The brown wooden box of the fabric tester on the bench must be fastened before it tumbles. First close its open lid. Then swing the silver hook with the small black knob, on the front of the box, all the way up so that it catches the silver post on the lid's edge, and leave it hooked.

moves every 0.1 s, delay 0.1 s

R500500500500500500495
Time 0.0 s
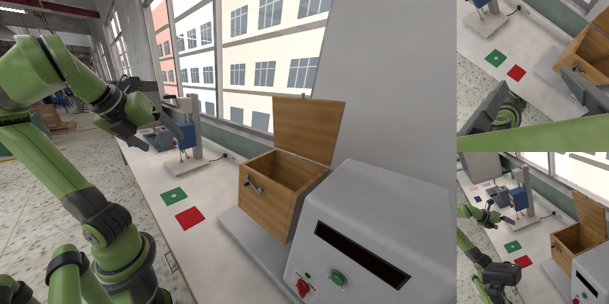C526 R454544349530576558594467495104

R502497502500498501500
R506494504500494503484
R513488507499492505500
R520483510498492505484
R528478514497496504500
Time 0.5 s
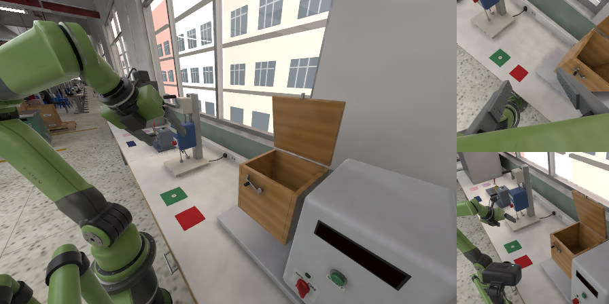C526 R458540352521578559596472503086

R536474517497502502477
R541473519498508501500
R545473519500512500476
R548473519502516499500
R549474520503518498476
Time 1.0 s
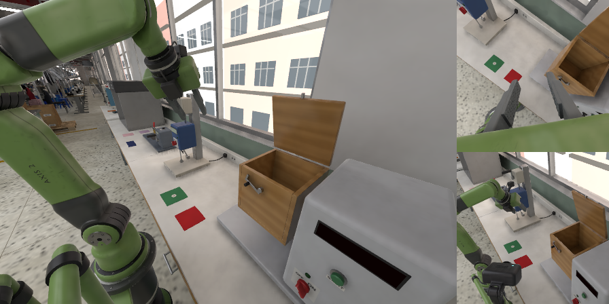C526 R480525362525581553597475492042

R549476521505520498500
R550477521507521499476
R551479520509521499500
R551481520511522499481
R552483521512523499500
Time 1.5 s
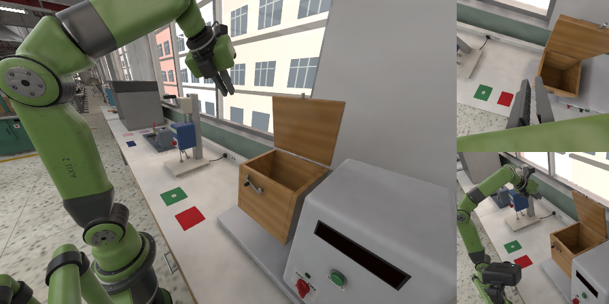C526 R504515373543575550588477459009

R552485522513522499500
R552489522514521499500
R552492521515521500500
R550496521513518499500
R546500520511513499500
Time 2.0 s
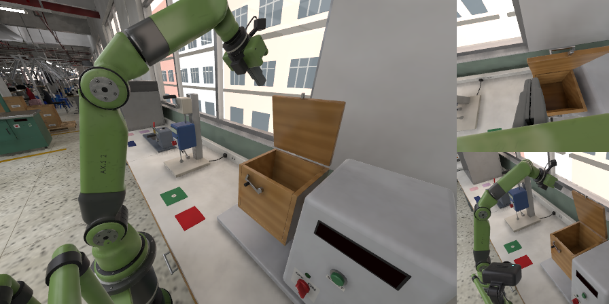C526 R530509385561564546566492425000

R541505518508509499500
R536508516506506499500
R530511514504504499500
R525513513
R519513511
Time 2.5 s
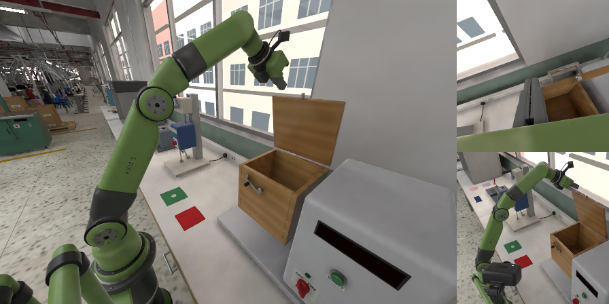C526 R550514395567559545555500417000

R514511508
R508508504
R504504502
hold
R500500500
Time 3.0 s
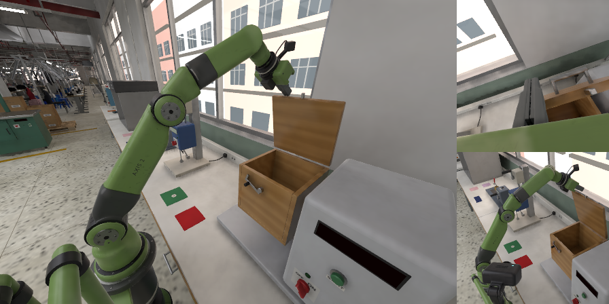C526 R554518398568558545555500417000

hold
hold
R496502498499500501500
R490505495
R483509489499499502500
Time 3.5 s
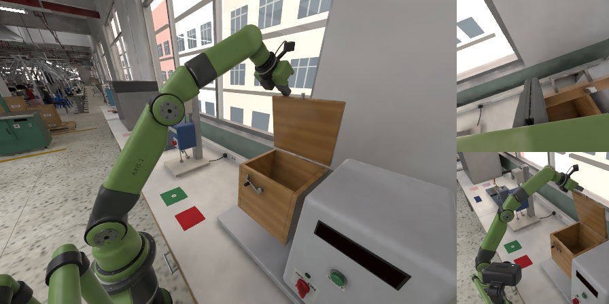C526 R553518397567559545555500417000

R477513483497499505500
R473519478495498507500
R469525475494498508500
R468530474494498509500
R469533475494498509500
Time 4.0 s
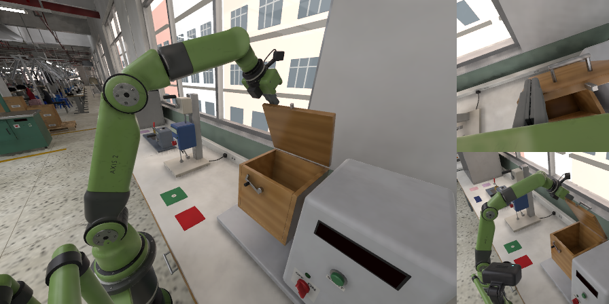C526 R538529385558570541558500419000

R470537476493497510500
R472539477493497510500
R476541480493497510500
R479543483492497510500
R484540487493498509500
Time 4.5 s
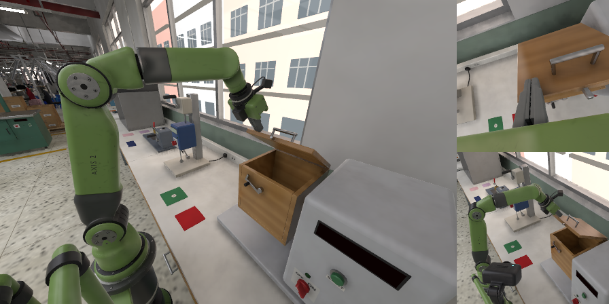C526 R525548375545582536562500422000

R488536490494498508500
R492530493495499506500
R494525495496499505500
R496522497497499504500
R498520498497499504500
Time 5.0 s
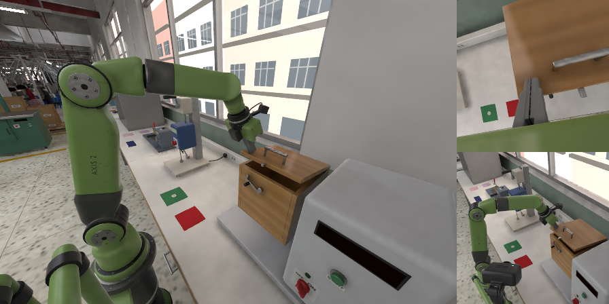C526 R520564370534589529564500423000

R499517499497499503500
R499514499498499502500
R499509500
R499504500499500501500
hold
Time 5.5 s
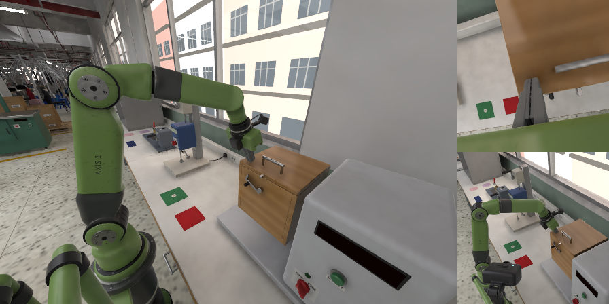C526 R520572370530592526565500424000

hold
R500499499
R498495496
R495491490500500500514
R489490481500500500512
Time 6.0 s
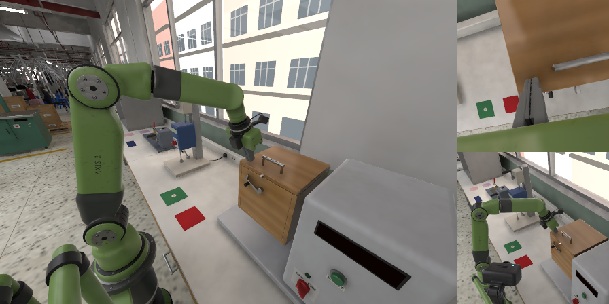C526 R519570368530592525565500424000

R485495474500500500524
R485505472
R488516475500500500521
R492523483
R497526490
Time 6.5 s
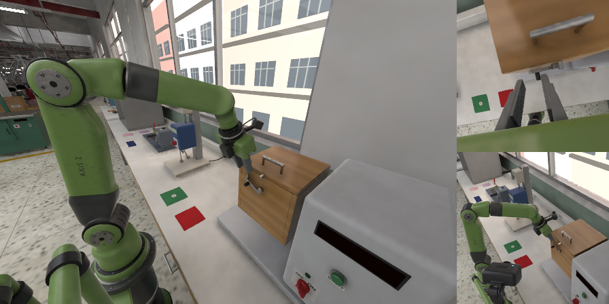C526 R512574356530592526565500424030

R500526495
R502523499
R503519501
R503516502
R502514502
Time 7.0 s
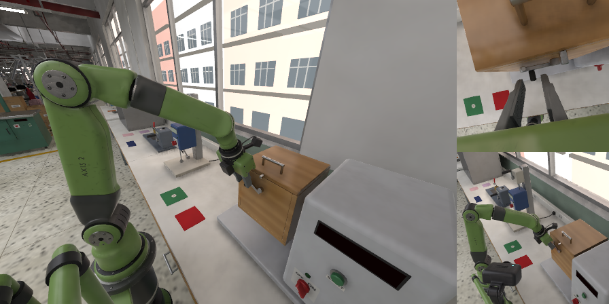C526 R513586355530592526565500424030

R502512502
R502510502
R502508501
R501504501
hold
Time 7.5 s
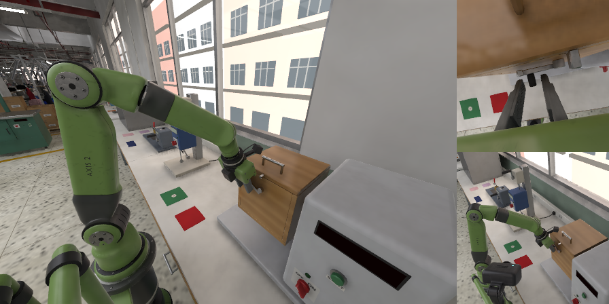C526 R514590356530592526565500424030

R500500500
hold
R500500500500500500478
hold
hold
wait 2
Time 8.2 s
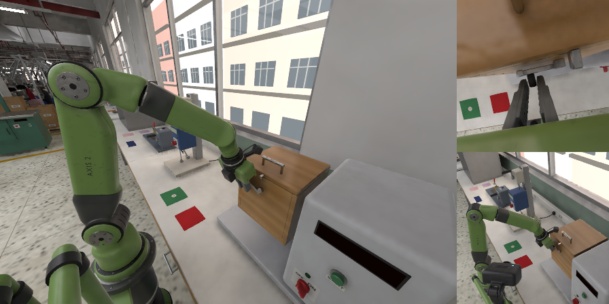C526 R514590356530592526565500424012

hold
R500499500
R500494499500500500496
R502487498
R504483496
R506483493
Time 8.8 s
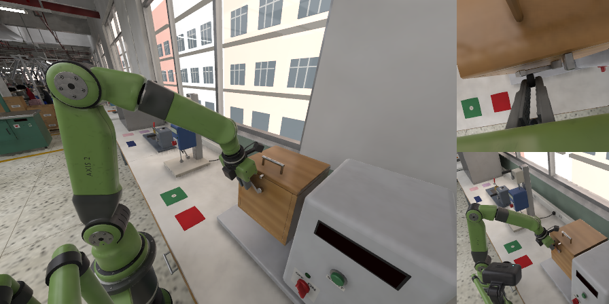C526 R515587355529592526565500424012

R507485491
R508488490
R508492490
R509493489
R509496489
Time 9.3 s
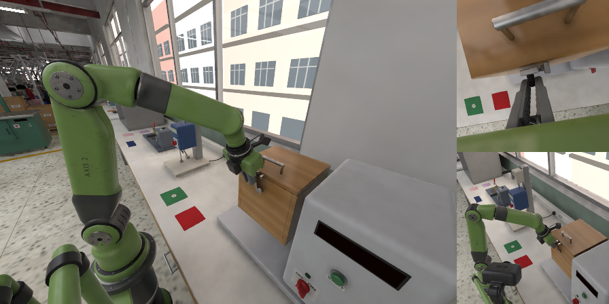C526 R518580351529592527565501424011

R509499490
R506501493
R503502496499500500504
R503502497
hold
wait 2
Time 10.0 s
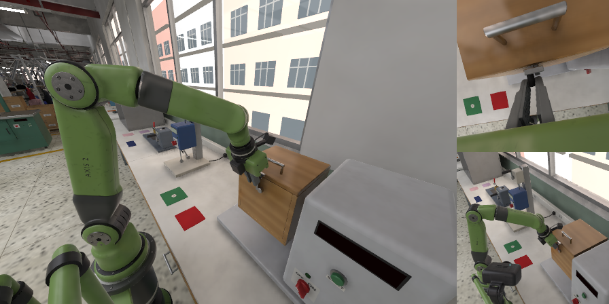C526 R520579349529592526565501424011

R503502497499500499518
hold
hold
hold
R498499499
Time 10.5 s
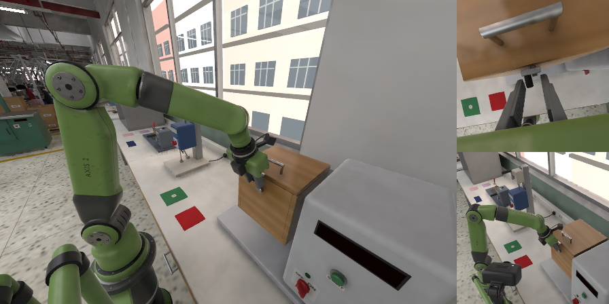C526 R521580348530592526565500424030

R494495496
R489488492500500500508
R484482489
R482477487500500501521
R481472485
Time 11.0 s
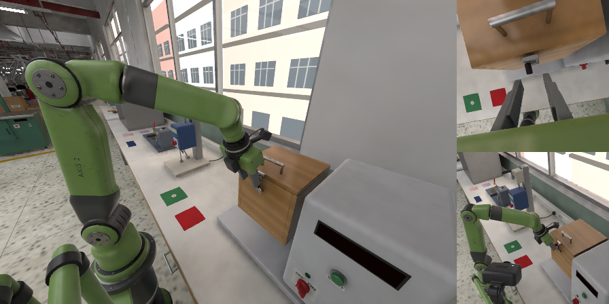C526 R514573344530592526565500424045

R482470486500500500519
R484472488
R488477491500500500512
R492484494
R496491496
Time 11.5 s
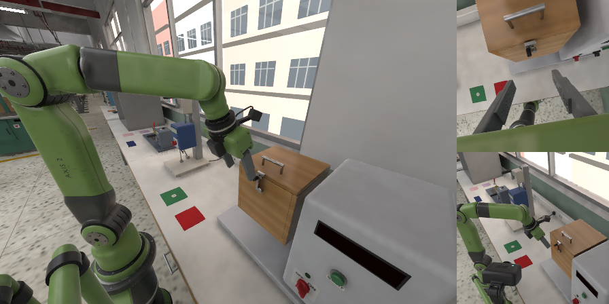C526 R507560338530592526565500424070

R498496498
hold
hold
hold
hold
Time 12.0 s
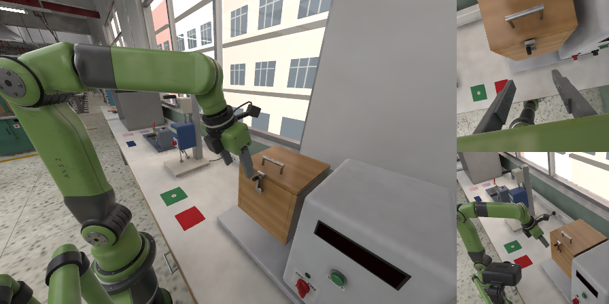C526 R507558337530592526565500424070

hold
hold
hold
hold
hold
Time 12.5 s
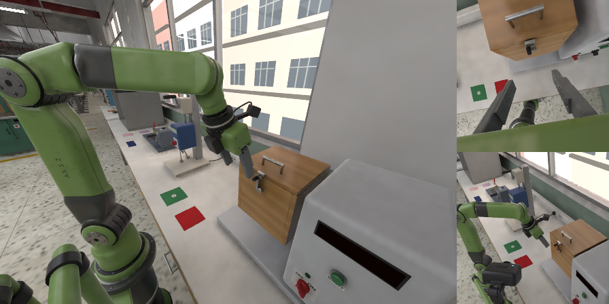C526 R507558338530592526565500424070

done
